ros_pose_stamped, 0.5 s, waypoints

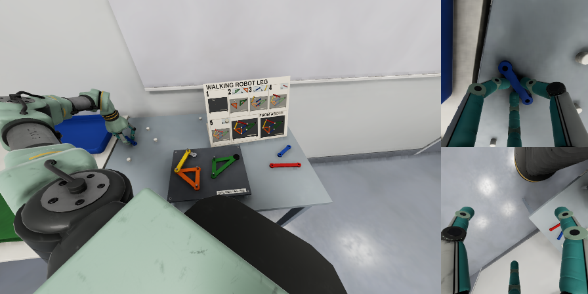R 384 -303 349, 0 0 -100, 56 83 0, 142, tips 0 -82 147, 71 41 147, -71 41 147. L 271 740 14, 1 0 -100, 100 -3 1, 21, tips 0 20 146, 15 -9 145, -15 -9 145. Base. Head 33 50. Camera 89 43 582, 54 35 -76, 54 -84 0
right_pose: {position: {x: 0.3836, y: -0.3026, z: 0.3493}, orientation: {x: 0.294, y: 0.956, z: 0.001, w: 0.000}}
right_gripper: {position: 0.1421}
right_thumb: {thumb_x: 0.0000, thumb_y: -0.0818, thumb_z: 0.1467}
right_index: {index_x: 0.0707, index_y: 0.0408, index_z: 0.1467}
right_middle: {middle_x: -0.0707, middle_y: 0.0408, middle_z: 0.1467}
left_pose: {position: {x: 0.2707, y: 0.7398, z: 0.0138}, orientation: {x: 0.718, y: 0.696, z: 0.003, w: 0.002}}
left_gripper: {position: 0.0206}
left_thumb: {thumb_x: 0.0000, thumb_y: 0.0204, thumb_z: 0.1459}
left_index: {index_x: 0.0145, index_y: -0.0091, index_z: 0.1455}
left_middle: {middle_x: -0.0148, middle_y: -0.0090, middle_z: 0.1447}
base: {forward: 0.0000, left: 0.0000, turn_left: 0.000}
head: {pan: 0.573, tilt: 0.865}

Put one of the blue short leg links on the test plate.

right_pose: {position: {x: 0.3834, y: -0.3025, z: 0.3494}, orientation: {x: 0.294, y: 0.956, z: 0.001, w: 0.000}}
left_pose: {position: {x: 0.2710, y: 0.7348, z: 0.0515}, orientation: {x: 0.721, y: 0.693, z: 0.001, w: 0.001}}
left_gripper: {position: 0.0061}
left_thumb: {thumb_x: 0.0000, thumb_y: 0.0181, thumb_z: 0.1454}
left_index: {index_x: 0.0133, index_y: -0.0076, index_z: 0.1450}
left_middle: {middle_x: -0.0137, middle_y: -0.0077, middle_z: 0.1442}
base: {forward: -0.0001, left: -0.0003, turn_left: 0.000}
